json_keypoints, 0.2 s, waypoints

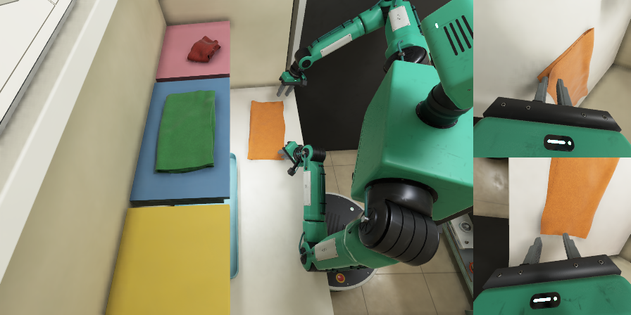R 476 -449 75, 31 24 -92, 65 65 39, 44. L 385 -129 26, 61 -27 -74, 70 -25 67, 19. Base. Camera 298 466 1027, 24 -44 -86, -93 -36 -8
{"right": {"points": [438.7, -477.5, 185.1, 455.5, -469.8, 62.3, 497.3, -428.2, 87.3]}, "left": {"points": [311.7, -96.9, 115.5, 398.8, -134.2, 39.4, 371.4, -124.4, 13.2]}, "base": [0.0, 0.0, 0.000]}

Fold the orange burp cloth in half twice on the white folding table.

{"right": {"points": [439.0, -477.6, 185.0, 455.6, -470.0, 62.1, 497.5, -428.5, 87.1]}, "left": {"points": [306.1, -94.6, 122.7, 394.6, -132.5, 47.8, 364.4, -121.7, 19.0]}}
